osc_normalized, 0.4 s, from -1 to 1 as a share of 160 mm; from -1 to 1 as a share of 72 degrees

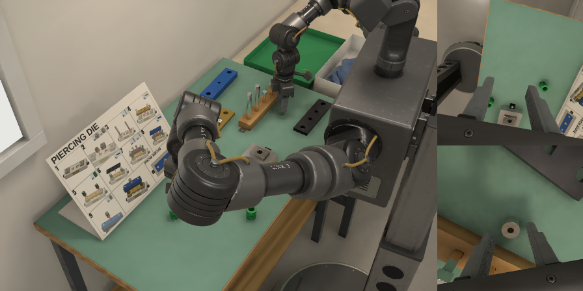R 419 -358 894, 0 0 -100, -61 79 0, 44. L 388 371 1155, 0 0 -100, 99 -13 0, 44. Base. Camera -41 1043 2119, 33 -63 -70, -89 -45 -2

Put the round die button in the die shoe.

[-0.002, 0.007, -0.086, 0.000, 0.000, 0.000, 0.19, 0.000, 0.000, 0.000, 0.000, 0.000, 0.000, 0.19, 0.000, 0.000, 0.000]
